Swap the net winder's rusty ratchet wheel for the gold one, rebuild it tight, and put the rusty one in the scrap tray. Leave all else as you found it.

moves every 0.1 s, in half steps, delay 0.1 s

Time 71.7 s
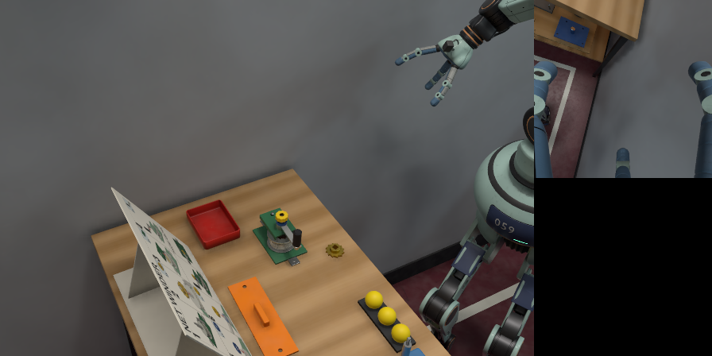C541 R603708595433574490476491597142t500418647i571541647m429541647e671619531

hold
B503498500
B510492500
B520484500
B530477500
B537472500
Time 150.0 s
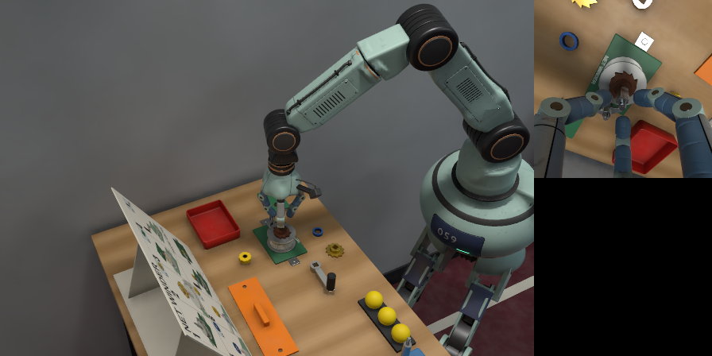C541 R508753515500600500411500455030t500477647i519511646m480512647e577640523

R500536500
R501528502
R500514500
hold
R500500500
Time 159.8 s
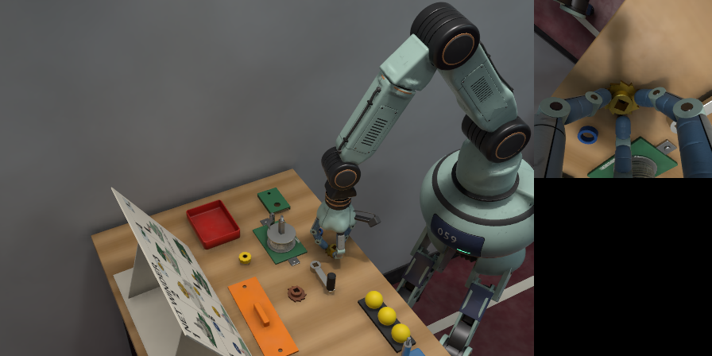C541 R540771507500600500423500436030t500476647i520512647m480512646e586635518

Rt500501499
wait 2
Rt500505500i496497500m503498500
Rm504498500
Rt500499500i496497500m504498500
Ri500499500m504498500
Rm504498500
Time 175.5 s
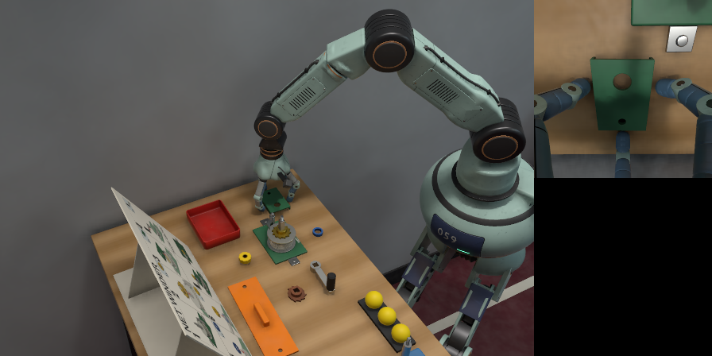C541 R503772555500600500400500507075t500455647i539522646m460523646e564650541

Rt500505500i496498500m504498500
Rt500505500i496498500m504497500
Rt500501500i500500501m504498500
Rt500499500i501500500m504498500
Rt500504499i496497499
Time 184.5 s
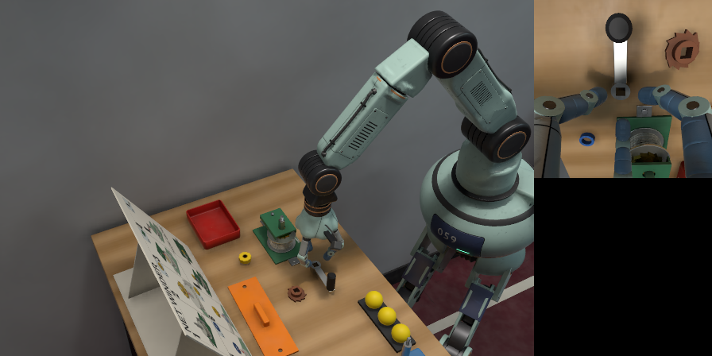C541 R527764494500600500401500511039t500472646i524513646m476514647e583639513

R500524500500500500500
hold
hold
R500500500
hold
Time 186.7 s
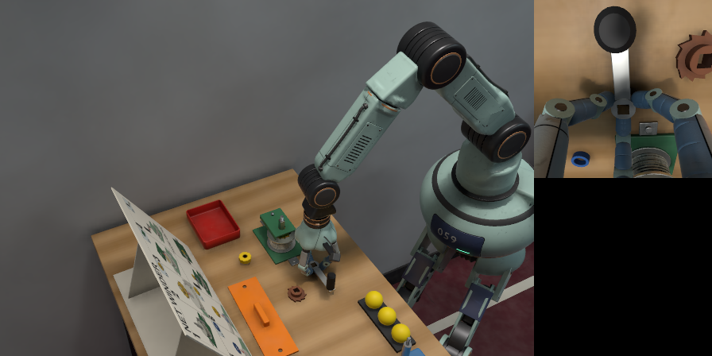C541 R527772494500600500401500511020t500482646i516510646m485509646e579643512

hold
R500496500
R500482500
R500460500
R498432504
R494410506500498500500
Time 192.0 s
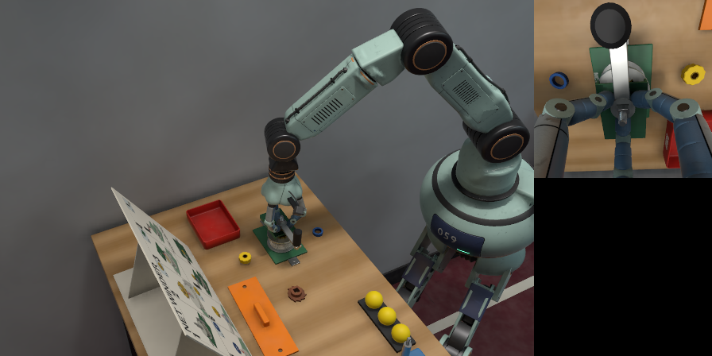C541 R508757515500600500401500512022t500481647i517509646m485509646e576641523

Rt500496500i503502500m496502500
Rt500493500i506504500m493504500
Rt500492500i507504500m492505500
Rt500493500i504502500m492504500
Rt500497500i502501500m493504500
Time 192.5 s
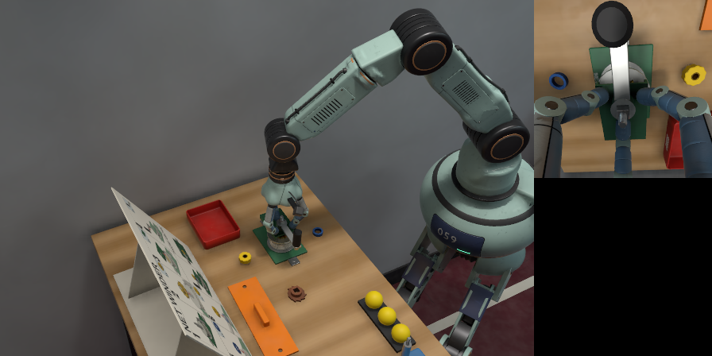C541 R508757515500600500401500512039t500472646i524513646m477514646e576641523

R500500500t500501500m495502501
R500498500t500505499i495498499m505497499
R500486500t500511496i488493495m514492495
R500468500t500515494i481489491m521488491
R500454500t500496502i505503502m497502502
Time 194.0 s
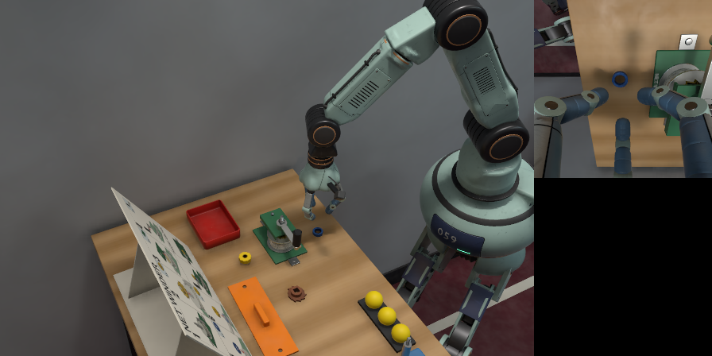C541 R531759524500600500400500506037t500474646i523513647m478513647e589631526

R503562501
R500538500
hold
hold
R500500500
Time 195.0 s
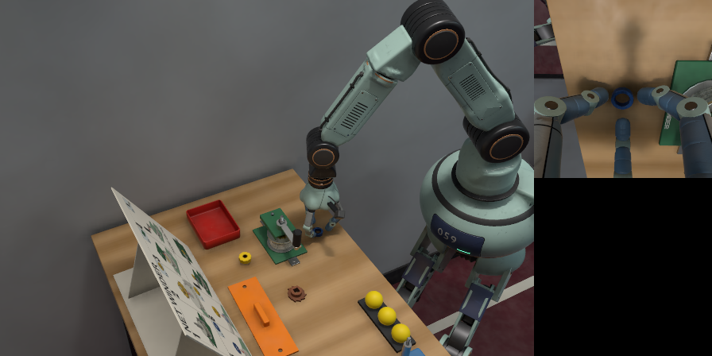C541 R531770524500600500400500505037t500474646i523513647m478513647e581637525

R500514500
hold
hold
Rt500505500i496497500m504498500
hold
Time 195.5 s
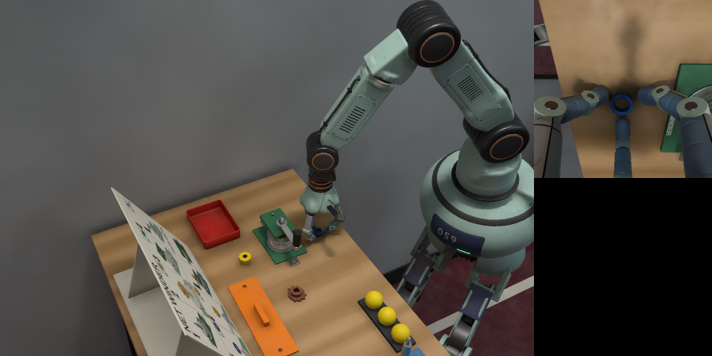C541 R531772524500600500400500505035t500475646i522513647m478512647e580638524

Rt500505500i496497500m504498500
Rt500505500i495498500m504498500
Rt500505500i495498500m504498500
Rt500505500i495498500m504497500
Rt500502499i497498498m503498498
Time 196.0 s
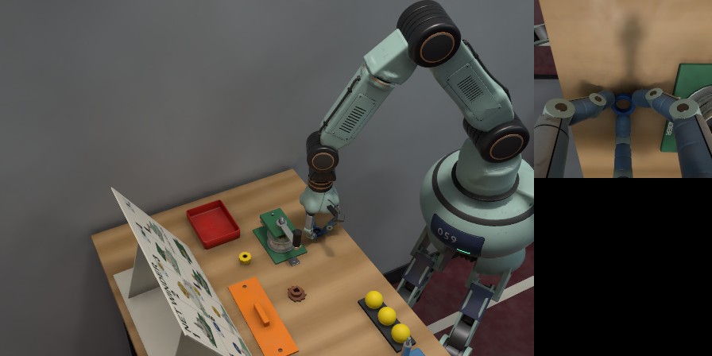C541 R531772524500600500400500505023t500481647i517510647m482510647e580638524

Rt500505497i493496496m508496496
hold
Rm507496497
hold
R500498500
hold
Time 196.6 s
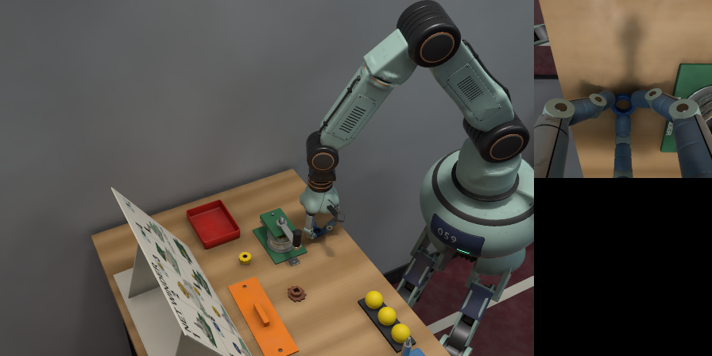C541 R531772524500600500400500505022t500482646i516509646m483510646e580638524

hold
hold
R500482500
R500458500
R497434499
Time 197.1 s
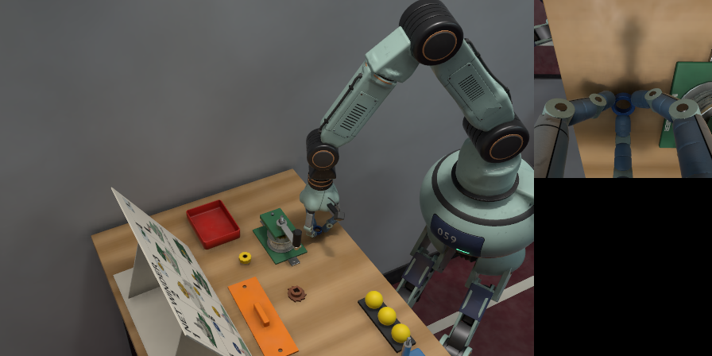C541 R531768524500600500400500505022t500481646i516509646m483510646e583635525

R494414497
R484410493
R473414490
R454430480
R436452472
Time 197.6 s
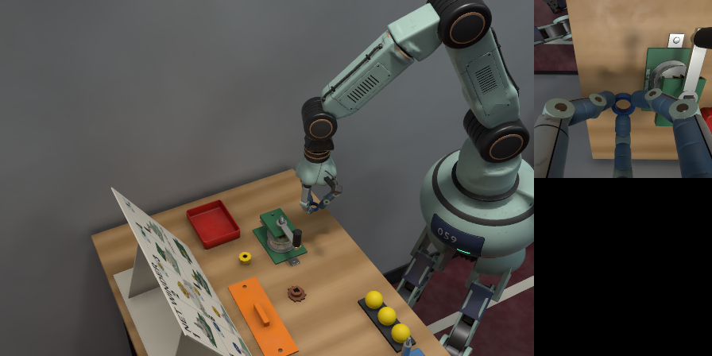C541 R525745521500600500400500505022t500482646i516509646m483510646e593629526

R424480467
R425500469
R443516477
R463524484
R483518491
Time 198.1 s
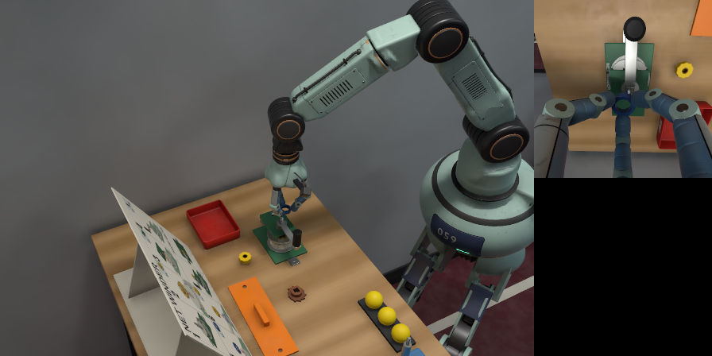C541 R509745515501600500400501506022t500482646i516509646m483510646e582637524

R495506498
hold
hold
hold
R502504499
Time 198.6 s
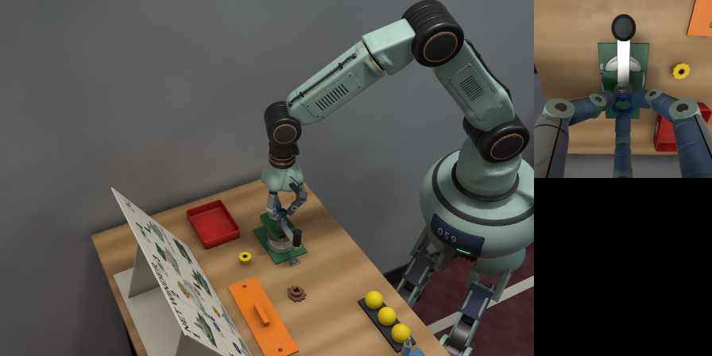C541 R508746514500600500400500506022t500482646i516509646m483510646e581637524

R502506499
R502508499
R500510500
R500510500
R500510500
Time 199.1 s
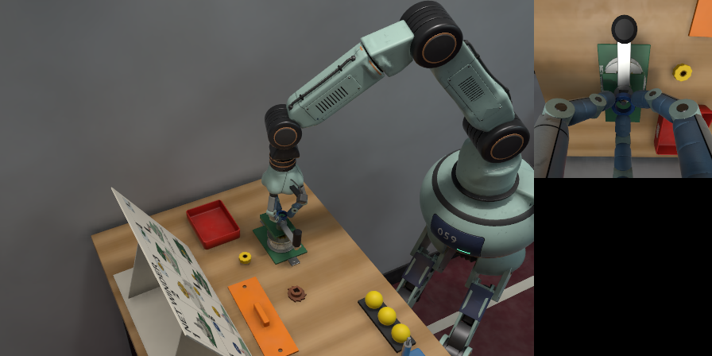C541 R508748514500600500400500505022t500482646i516509646m483510646e580638524

R500510500
R500510500
R500512500
R500512500
R500510500
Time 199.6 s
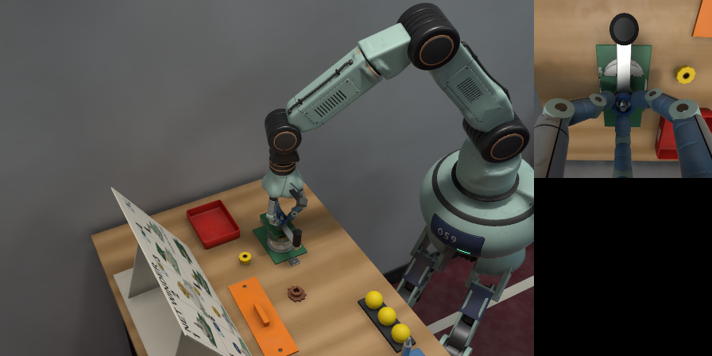C541 R508751514500600500400500505022t500482646i516509646m483510646e579639523

R500510500
R500510500
R500510500
hold
hold
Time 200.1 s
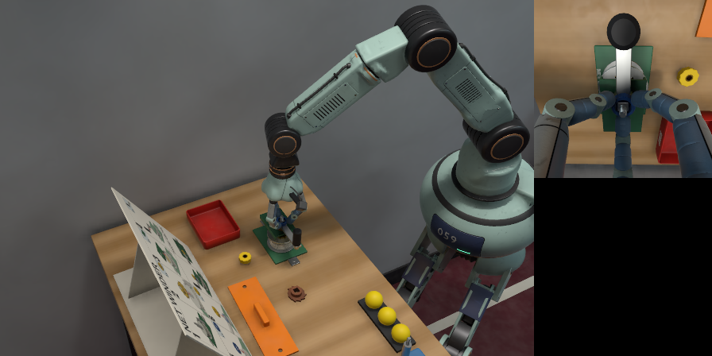C541 R508753514500600500400500505022t500482646i516510646m483510646e578640523

R500500500
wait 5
Rt500503499i496497498m505498498
Rt500501500i499499500m501499500
Rt500498500i501501500m499501500
Rt500496500i503502500m497502500
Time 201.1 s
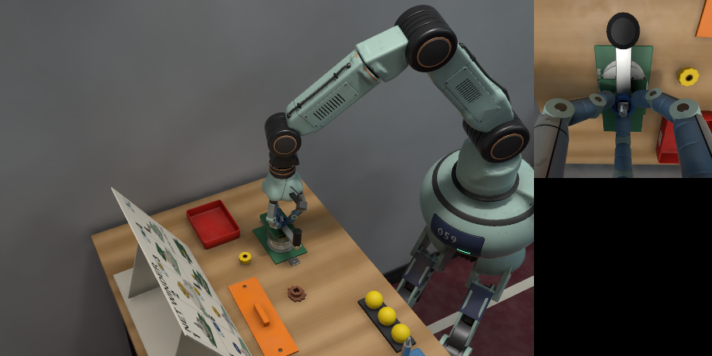C541 R508753514500600500400500505023t500481647i517510647m483510647e578640523

Rt500494500i505503500m494503500
Rt500494500i505503500
hold
Rm499501500
hold
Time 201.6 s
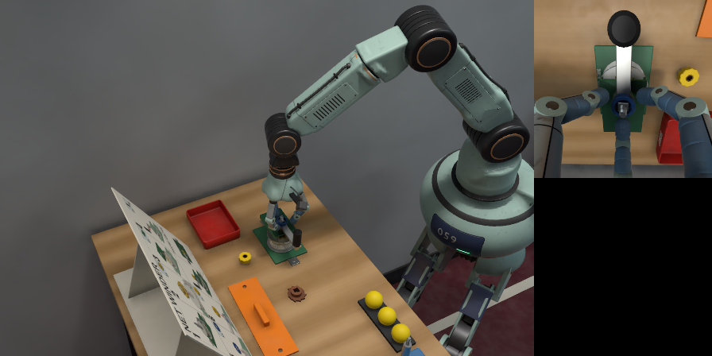C541 R508753514500600500400500505037t500473646i523513647m477513647e578640523

R500498500
R500490500
R500466500
R492448493t500498500i502501500m498501500
R464452477
R434466461i501501500
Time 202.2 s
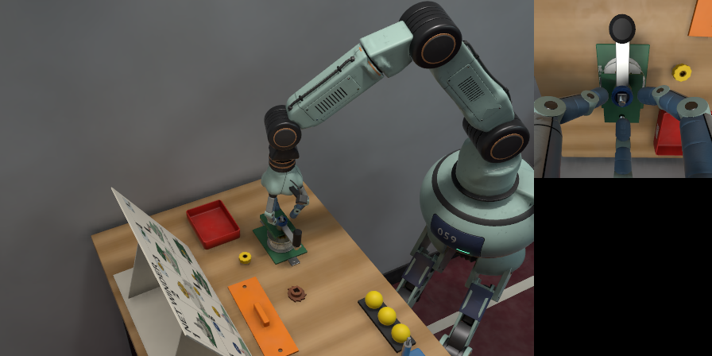C541 R507745513500600500400500505039t500472646i524514647m476514647e579638523

R419492454
R422520455
R437552462
R455576473
R473586485
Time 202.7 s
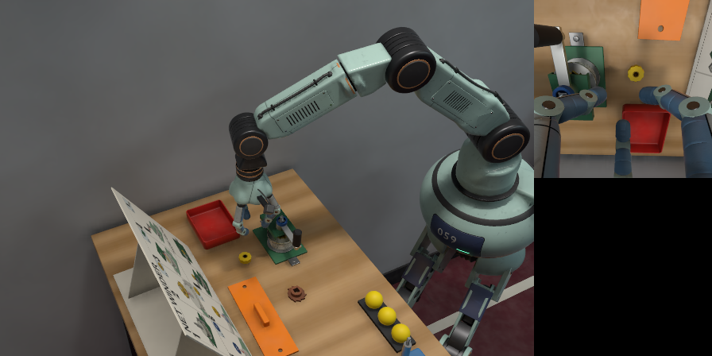C541 R488750502501600501400501506041t500471646i524514647m475514647e564655518

R490584494
R498570497
R500550500
R500526500
hold
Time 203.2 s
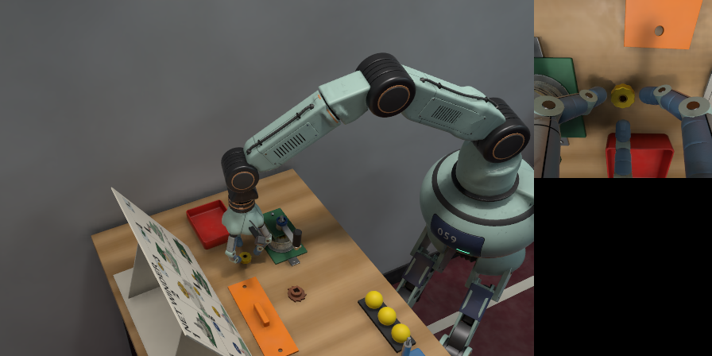C541 R485767501500600500400500506041t500471646i524514647m475514647e559663517

hold
R500504500
R498510501
R498518501
R498522501
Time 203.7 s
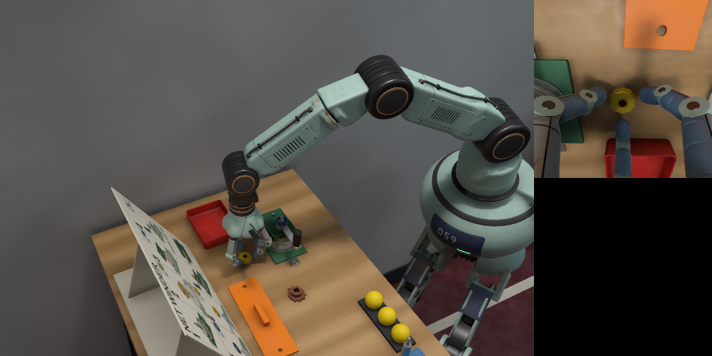C541 R485769501500600500400500505041t500471646i524514647m475514647e559664517

R500516500
hold
hold
Rt500505500i496497500m505497500
hold
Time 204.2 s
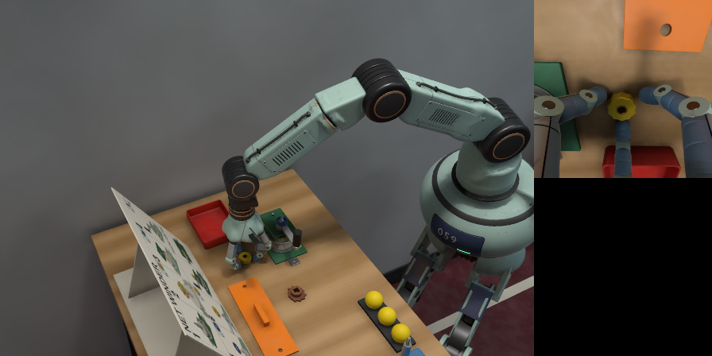C541 R485772501500600500400500505039t500473646i524514647m476514647e558665517

Rt500505500i496497500
Rt500505500i495497500m505497500
Rt500505500i495498500m505497500
Rt500505500i495498500m505497500
Rt500502499i497498498m503498498
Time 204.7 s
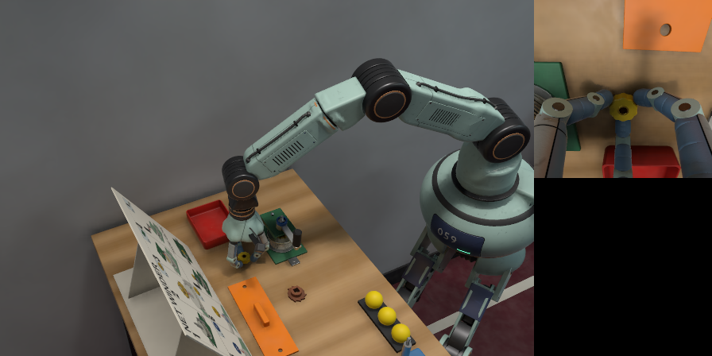C541 R485772501500600500400500505026t500479647i519511647m482511647e558665517

Rt500505497i492495495m508495495
Rt500509495i487492493m513492493
Rt500511495i486492493m514492493
hold
R500496500m513493494
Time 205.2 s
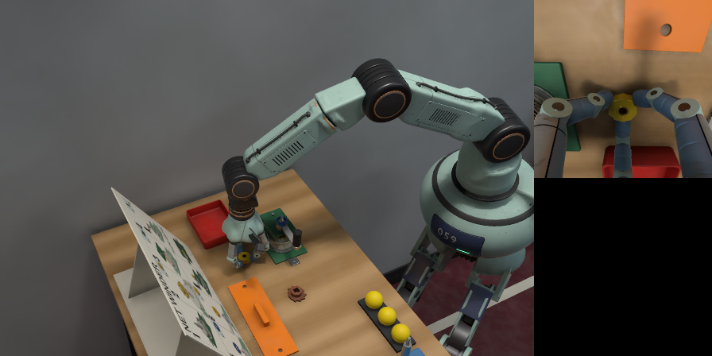C541 R485772501500600500400500505024t500480646i518510646m483510646e558665517

R500480500
R500462500498494501500
R500450500498458501500
R501448502500420500500
R504446502500400500500
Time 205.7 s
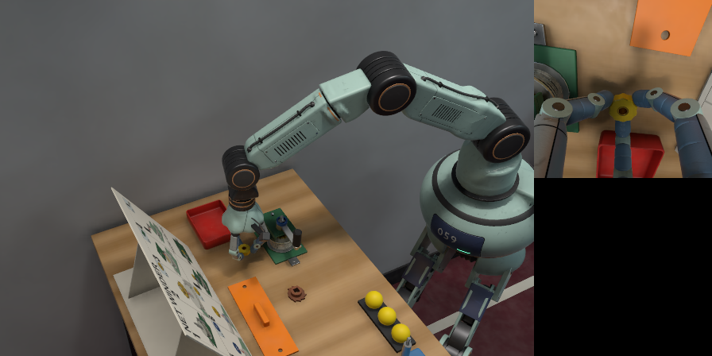C541 R485762501499600500403499475024t500480646i517510646m483510646e561660518

R506446503500396500500
R509446504500398500500
R511448507500400500500
R518452511500398500500
R524454514500398500500
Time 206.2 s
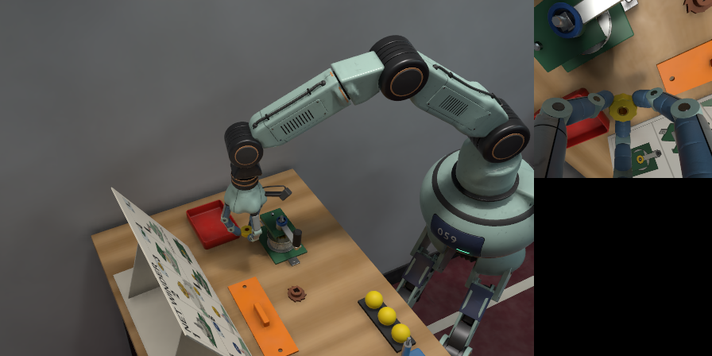C541 R488748503499600500465499406024t500480646i517510646m483510646e567652519

R531462519500398500500
R539472524500398500500
R543486526500398500500
R544494525500398500500
R547502526500396500500
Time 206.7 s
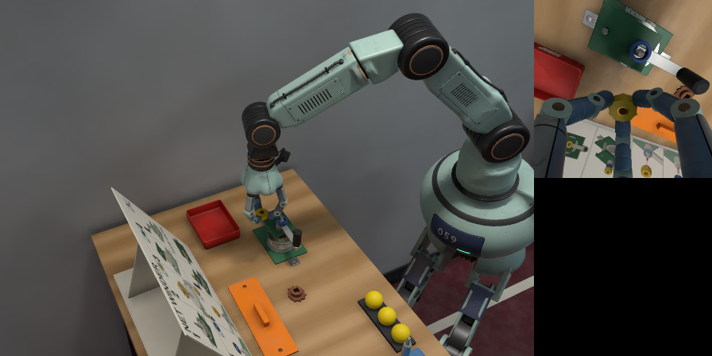C541 R499742509499600499557500418024t500480646i517510646m483510646e576641522

R545506527500398500500
R540516526500402500500
R531522519500414500500
R517516509502448499500
R505506502502482499500
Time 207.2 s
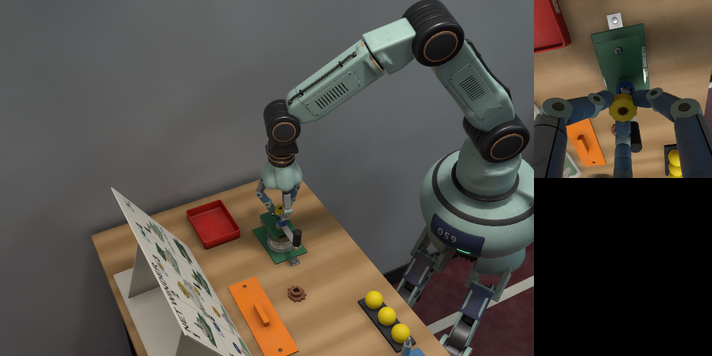C541 R508745514500600500598500482024t500480646i517510646m483510646e581637524

R500502500
hold
hold
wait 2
R500504500
R500508500
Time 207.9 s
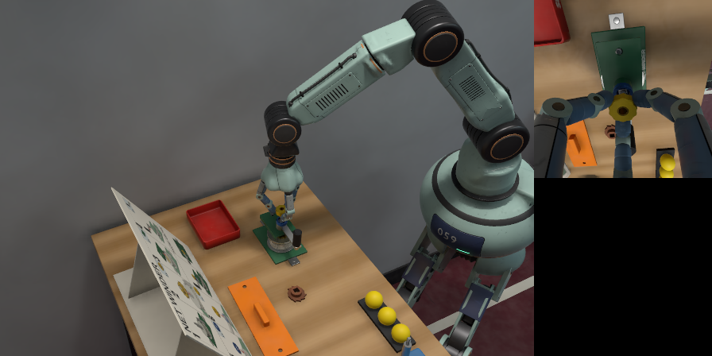C541 R508746515500600500598500483024t500480646i517510646m483510646e581637524

R500508500
R500508500
R500508500
R500508500
R500508500
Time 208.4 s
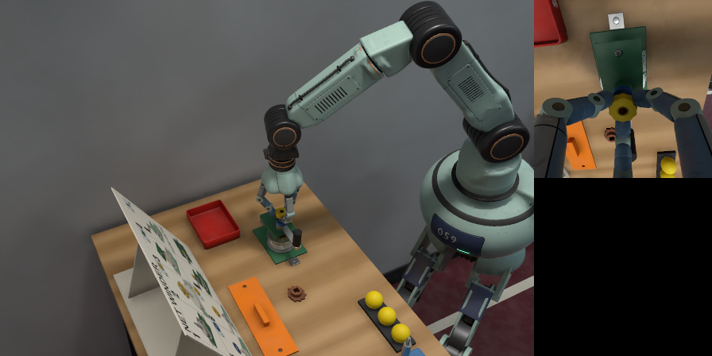C541 R508748515500600500598500483024t500480646i517510646m483510646e580638524

R500508500
R500510500
hold
R500500500
hold
hold
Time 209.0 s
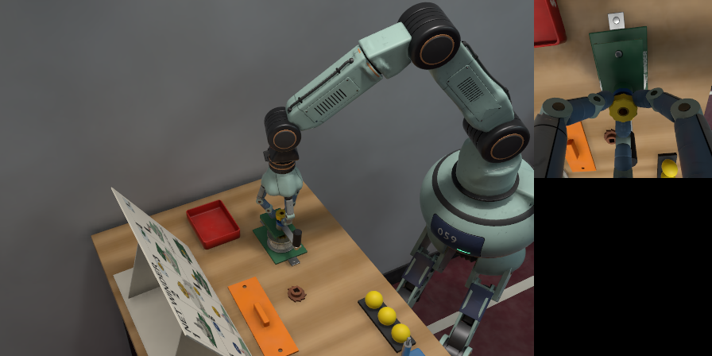C541 R508749515500600500598500483024t500480646i517510646m483510646e579638523

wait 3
R500502500500544500500
R500502500500590500500
R500502500500610500500
R500502500500610500500
R500502500500608500500
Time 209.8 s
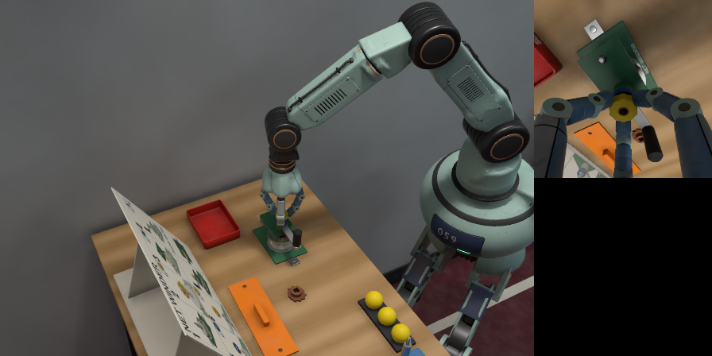C541 R508749515500600500569500427024t500480646i518510646m483510646e580638524

R500502500502608499500
R500502500501610497500
R500502500500610500500i487493494m512491493
R500502500500610500500
R500502500500608500500
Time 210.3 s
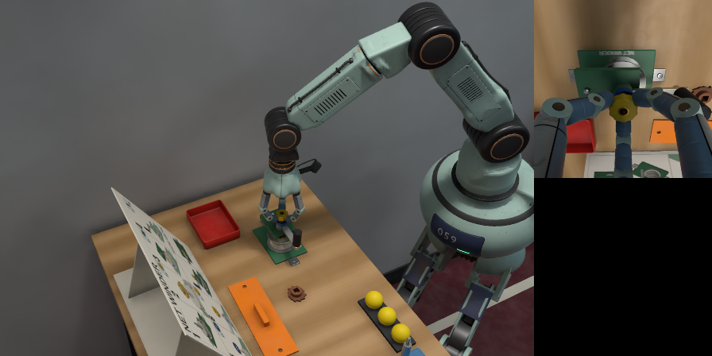C541 R508750515499600500474500404024t500480646i518509646m483510646e580638524

R500502500500610500500
R500502500500610500500
R500502500499608498500
R500502500499608498500
R500502500500610500500
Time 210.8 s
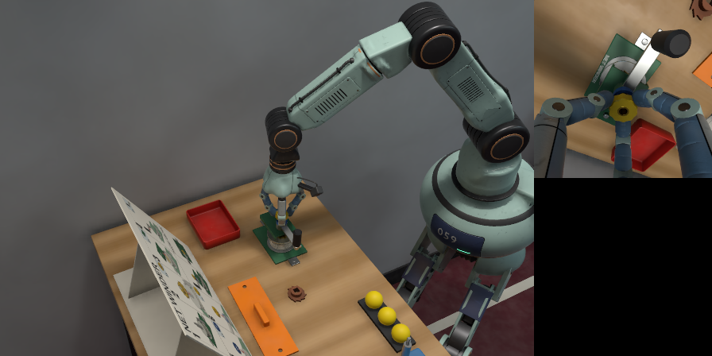C541 R508750515500600500404500473024t500480646i518510646m483510646e579638524

R500502500502608499500
R500502500502610499500
R500502500500610500500
R500502500500610500500
R500502500500612500500
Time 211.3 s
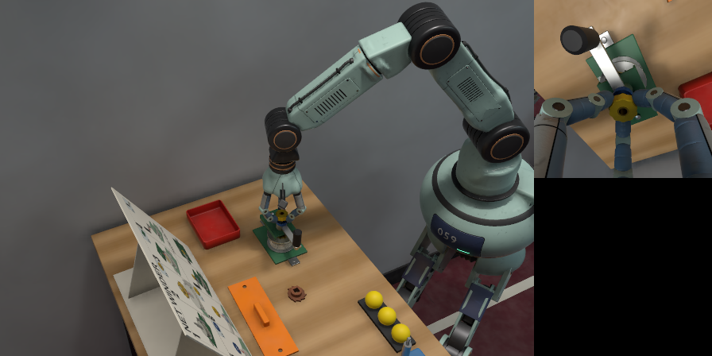C541 R508750515500600500427500568024t500480646i518509646m483510646e579638524

R499502498500608500500
R500502500500610500500
R500502500500610500500
R500502500502610499500
R499502498502612499500
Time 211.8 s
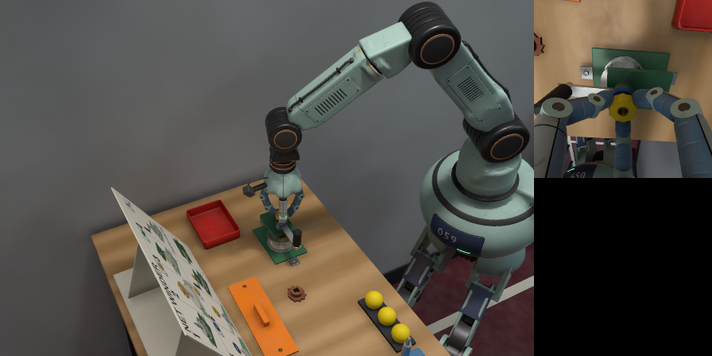C541 R508750515499600500520500598024t500480646i518509646m483510646e579638523

R500502500500610500500
R500502500500610500500
R498502501500602500500
R500502500500564500500
R500502500
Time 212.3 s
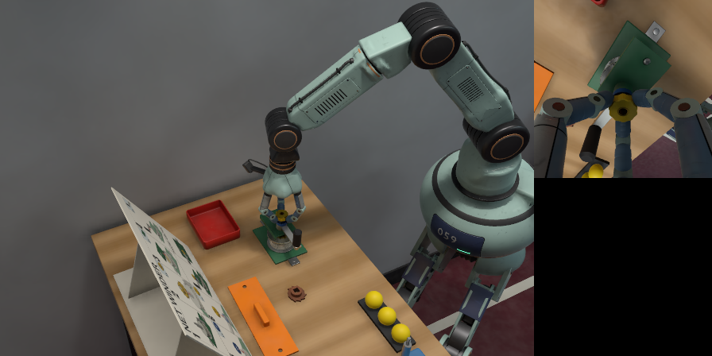C541 R508750515499600500592501539024t500480646i518510646m483510646e580638524

hold
hold
Rt500505498i493497497m506496497
R500500500500496500500t500501500i499500500m501500500
R500500500500490500500t500498500i502501500m498501500
R500500500500478500500t500499500i501500500m499500500
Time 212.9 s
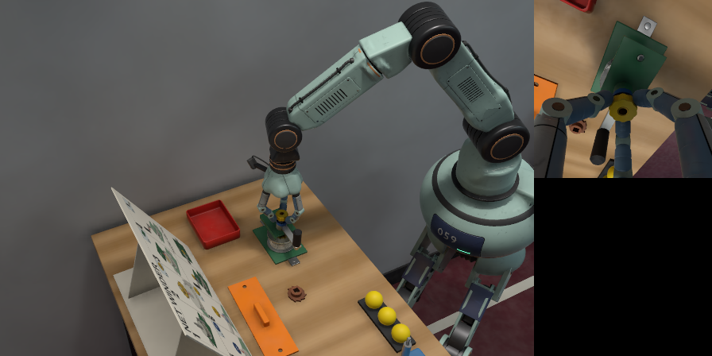C541 R508750515499600500593501538027t500479646i519511646m482511646e580638524

R500502500500442500500t500498500i502501500m498501500
R500500500500406500500t500496500i504502500m497502500
R500500500500386500500t500495500i505503500m496503500
R500500500500382500500i503502500
R500500500500382500500
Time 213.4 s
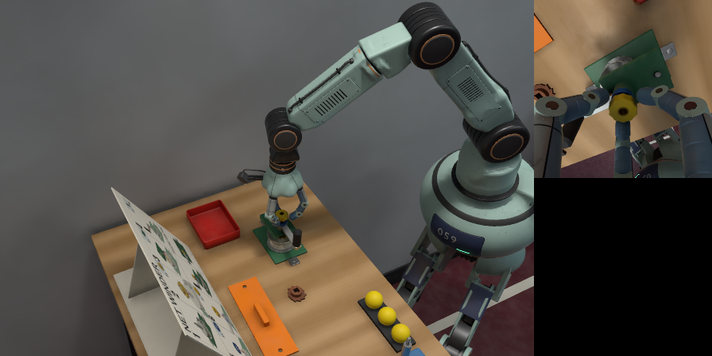C541 R508750515500600500534500594037t500473646i524513646m477513646e579638523

R500500500498382501500
R500500500498382501500
R498500501500384500500
R498500501500382500500
R500500500500382500500
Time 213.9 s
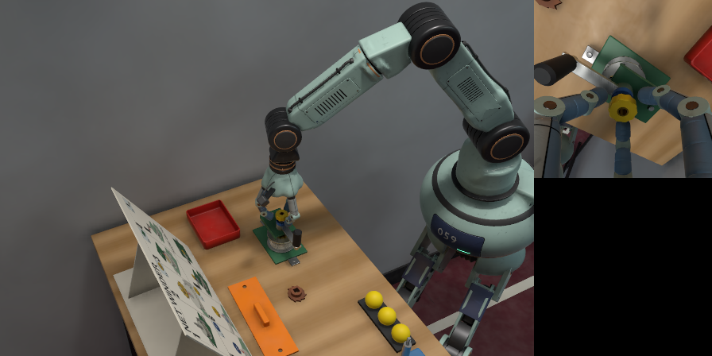C541 R508750515500600500432500573039t500473646i524513646m477514646e579638523

R500500500498382501500
R500500500498382501500
R500500500500380500500
R500500500500384500500
R500500500500384500500
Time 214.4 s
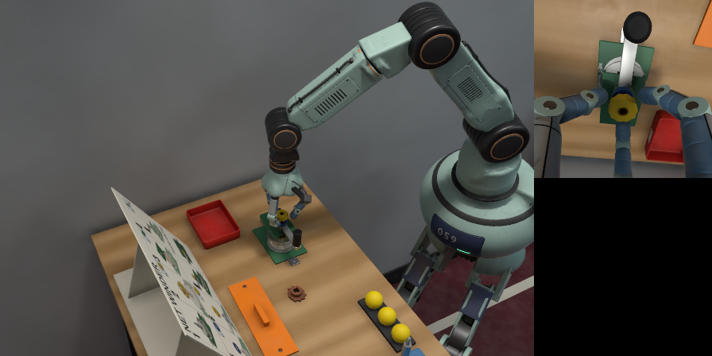C541 R508750515500600500404500472039t500473646i524513646m477514646e579638524

R500500500500384500500
R500500500500382500500
R500500500500382500500
R500500500498382501500
R500500500498384501500
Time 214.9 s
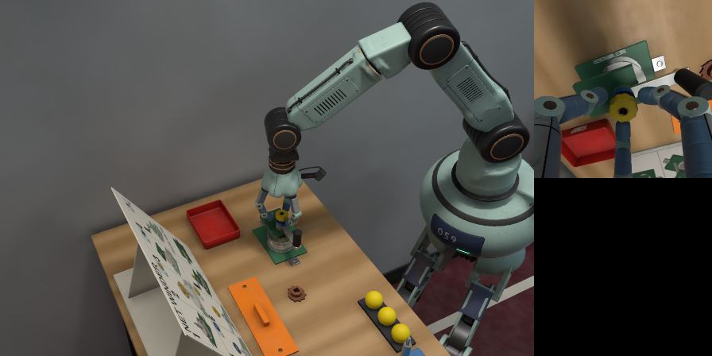C541 R508750515500600500482500402039t500473646i524513646m477514646e579638524

R500500500500384500500
R500500500500382500500
R500500500498382501500
R500500500499384503500t500504500i496498500m504498500
R502500499501384502500
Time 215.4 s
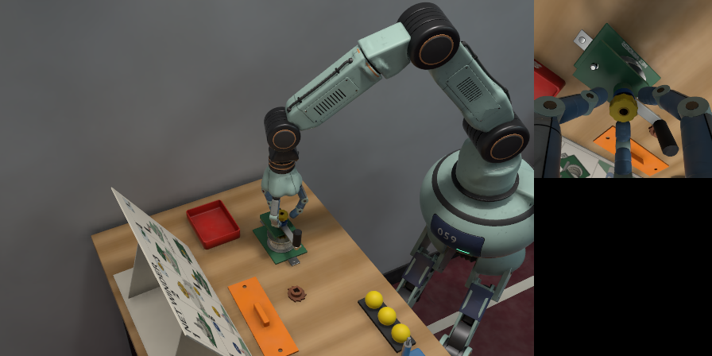C541 R508750515500600500579500438037t500474646i523513646m477513646e579638524

R502500499500392500500t500504500i496498500m504498500
R500500500500432500500t500504500i496498500m504498500
R498500501500480500500t500504500i496498500m504498500
R500500500500540500500t500504500i496498500m504497500
R500500500500586500500t500501500i497498499m503498499
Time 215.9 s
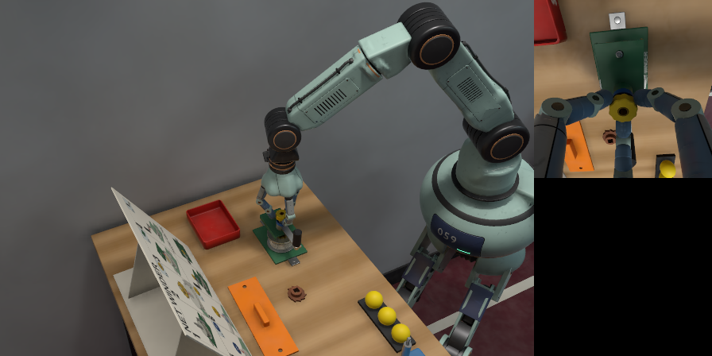C541 R508750515500600500596500473027t500479647i519511647m482511647e579638523

R500500500500608500500t500505498i492496496m507495496
R500502500500612500500t500510495i486493493m512492493
R500502500500612500500i486493493m512491493
R500500500502610499500
R500500500501608497500
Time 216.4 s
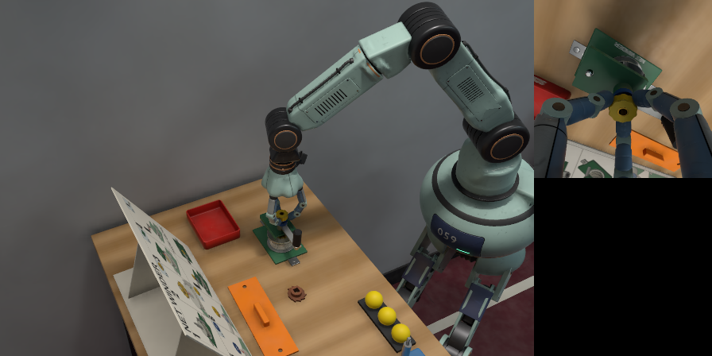C541 R508750515500600500527500404024t500480646i517510646m483510646e579638523

R500500500500608500500
R500500500500612500500
R500500500500612500500
R500500500500610500500
R500500500500610500500
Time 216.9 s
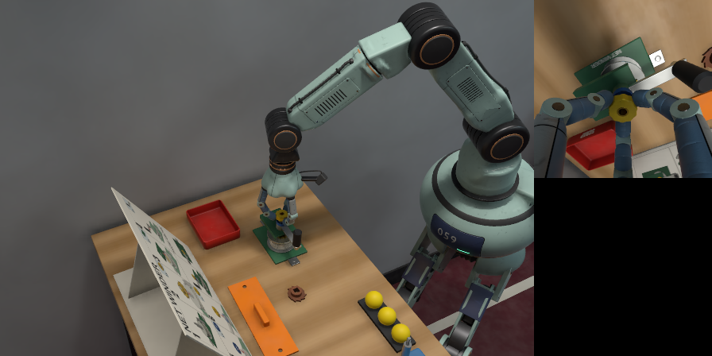C541 R508750514499600500432499427024t500480646i517509646m483510646e579638523

R500500500499612498500
R500500500499610498500
R500500500502608499500
R500500500502608499500
R500500500500610500500
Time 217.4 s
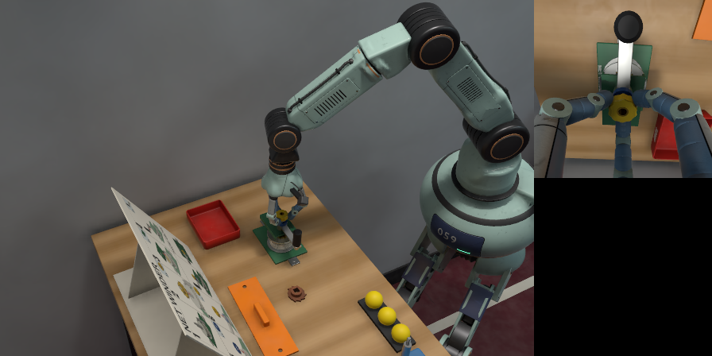C541 R508750515500600500402500521024t500480646i517509646m483510646e579638523

R500500500500612500500
R500500500500610500500
R500500500500612500500
R500500500500610500500
R500500500500610500500
